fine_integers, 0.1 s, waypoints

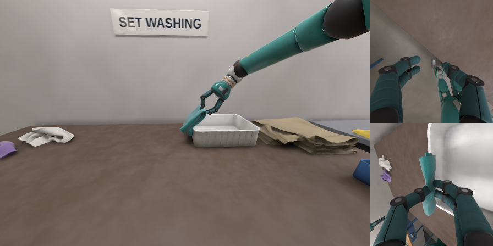R 539 -508 142, 41 50 -76, -48 -59 -65, 1, tips 0 -8 143, 12 11 146, -12 9 145. L 535 327 236, 0 -14 -99, 1 -99 14, 44, tips 0 31 146, 12 -30 147, -12 -31 147. Base. Head -42 20. Camera 177 -62 282, 70 -63 -34, -67 -74 0
53945,-50794,14160,-23153,8302,-3100,121,0,-825,14268,1151,1080,14551,-1151,932,14511,53464,32704,23641,30037,225,13,4377,0,3078,14558,1152,-2954,14673,-1151,-3064,14711,0,0,0,-7330,3490

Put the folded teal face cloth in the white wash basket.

53307,-51662,13526,-23254,8315,-3071,0,0,760,13432,1151,-442,13839,-1151,-546,13823,53408,32677,23715,30036,222,33,4408,0,3022,14554,1152,-2789,14665,-1152,-3033,14707,11,56,-9,-7304,3504
